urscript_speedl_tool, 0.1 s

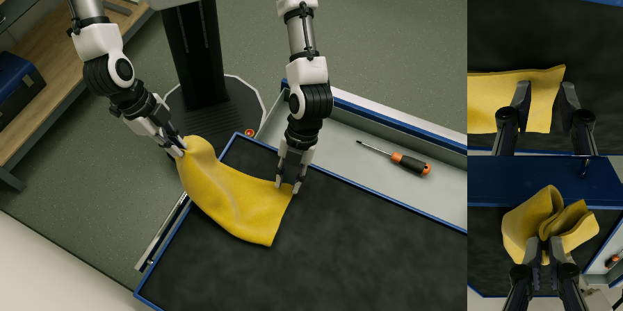R -157 674 394, 40 90 -18, 40 0 92, 7. L 85 768 346, -15 92 -36, 92 0 -38, 28. Camera 1766, -5 88 48, 100 5 0

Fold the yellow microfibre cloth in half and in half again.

speedl(in_tool([0.000, 0.000, 0.000, 0.00, 0.00, 0.00]), a=5) # right
rq_move(237) # right
speedl(in_tool([0.003, 0.003, 0.022, 0.00, 0.00, 0.00]), a=5) # left
rq_move(181) # left
